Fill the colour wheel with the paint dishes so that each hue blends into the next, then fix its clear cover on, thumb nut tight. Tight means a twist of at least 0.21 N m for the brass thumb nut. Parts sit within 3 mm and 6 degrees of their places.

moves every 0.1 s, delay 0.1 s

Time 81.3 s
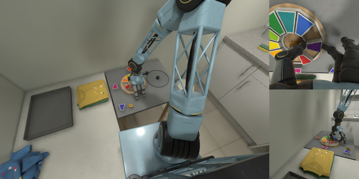C556 R504695385500600500534500406054t500460676i530595676m500538679r470595676e549526347

R498483500t500492499i500517491r500517490
R496479500t500497500i500517490m500503500r500521487
R485478502500501500500t500501500i500515490r500516489
R472482504500503501500i500513490r500512490
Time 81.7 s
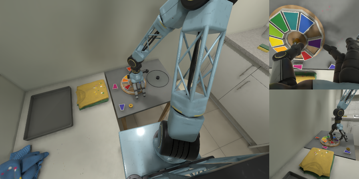C556 R502687386501600500533500406065t500453676i530612667m500542678r470614666e550522342

R464491506500504500500i500510492r500508494
R460499506500504500500i500507495
R458502507500504501500r500503498
R457502506500504501500
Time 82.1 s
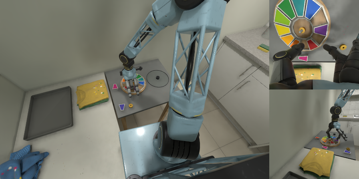C556 R486684388500600500528500404063t500455676i530624657m500542678r470624657e542524345

R457501506501504500500
R457501507501504500500
R460504507501504501500
R464509506500503501500
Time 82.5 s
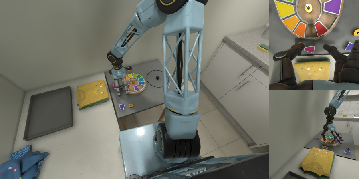C556 R468685391500600501522500402063t500455676i530625657m500542678r470625657e531529350

R476514503500502500500
R488517502
R496514501501501501500
R499509500
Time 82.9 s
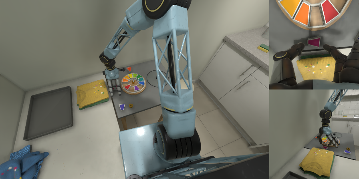C556 R459691393500600500519500402063t500455676i530625657m500542678r470625657e524535355

hold
hold
hold
hold
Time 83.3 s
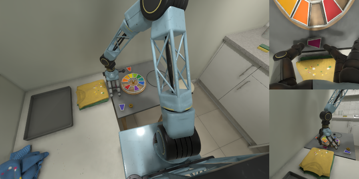C556 R458692393500600501518501402063t500455676i530625657m500542678r470625657e524535355

hold
R500502500
R500504500
R500505500
R500505499501500500500
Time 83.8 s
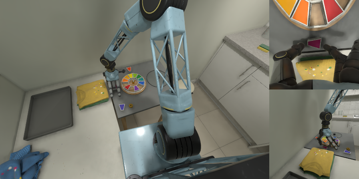C556 R458694393500600501518501402063t500455676i530625657m500542678r470625657e524535356

R500505499
R500505499
R501506500
R501506500
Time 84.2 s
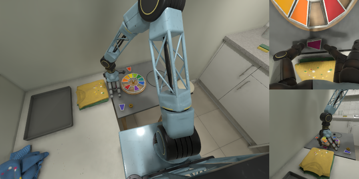C556 R458696392500600502519502402063t500455676i530625657m500542678r470625657e522536357

R500506500
R501505500
R501504500
R500503500
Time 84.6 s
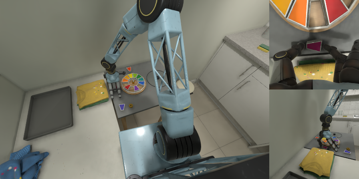C556 R459699392500600502519502402063t500455676i530625657m500542678r470625657e521538358

R499502500
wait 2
Rt500502500m500498500
Rt500505500m500494500
hold
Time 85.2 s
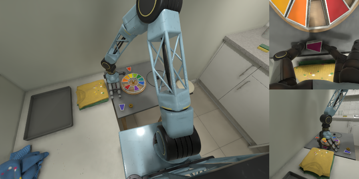C556 R458699392500600502518502402060t500457676i530625657m500540679r470625657e521538358

Rt500505500m500494500
Rt500505500m500494500
Rt500505500m500494500
Rt500501500m500499500
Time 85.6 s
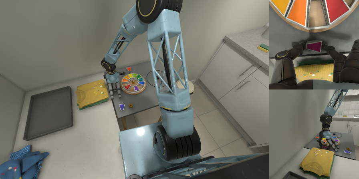C556 R458699392500600502519502402050t500461676i530625657m500534679r470625657e521538358

Rt500503499i500499501m500495498
Rt500506499i500495504m500490497r500496503
Rt500508498i500493506m500486496r500492507
Ri500493506m500488497r500492506
Rt500508498i500492506m500487497r500492506
Ri500492506r500492506
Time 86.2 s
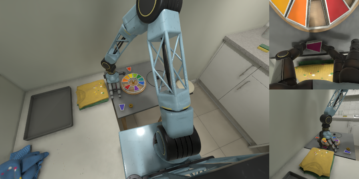C556 R458699392500600502518502402047t500462676i530618663m500533678r470617664e521538358

Ri500492506r500492505
Ri500492505r500492505
R500499500i500493504r500492505
R500495500r500492505
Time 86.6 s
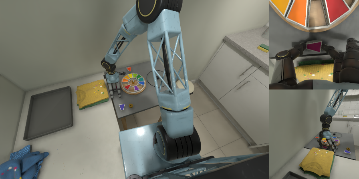C556 R458699392500600502518502402047t500462676i530607670m500533678r470607670e521538358

R500489499i500494503r500492504
R501480499i500494503r500495502e504488488
R503473499i500494503r500497501
R512470496500503500500i500495502r500496502
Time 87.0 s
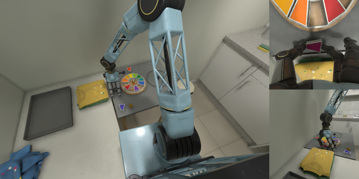C556 R459693392499600502519502402047t500462676i530600674m500533678r470598675e523533353

R524472494500507500500i500495502
R536482492500510500500
R542494490499512500500
R545501490499513499500
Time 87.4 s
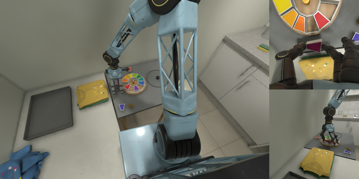C556 R470683389499600503507503400047t500462676i530595676m500533678r470595676e532524344

R545502491500513499500
R542504491500513500500
R538507492500511500500
R526515495499507499500
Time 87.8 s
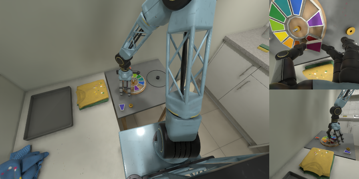C556 R489685385500600502487502401047t500462676i530595676m500533678r470595677e538520339

R513519497499503499500
R504517500
R501510500
R500504500
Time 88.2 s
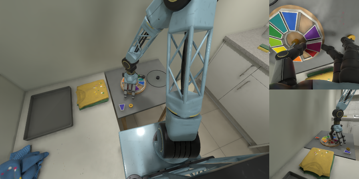C556 R495692384501600501483502402047t500462676i530595676m500533678r470595677e537523343

hold
hold
hold
R500500500500501500500
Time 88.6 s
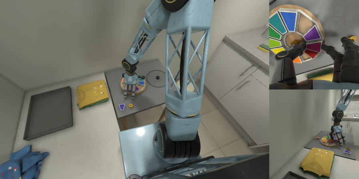C556 R495693384501600502483502401047t500462676i530595676m500533678r470595677e537523343

hold
R501501500
R501502501501500500500
R500503501
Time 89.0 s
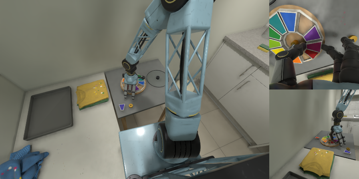C556 R495693385501600502482502402047t500462676i530595676m500533678r470595677e536523343

R500503500
R500504500
R500503500
R500500500
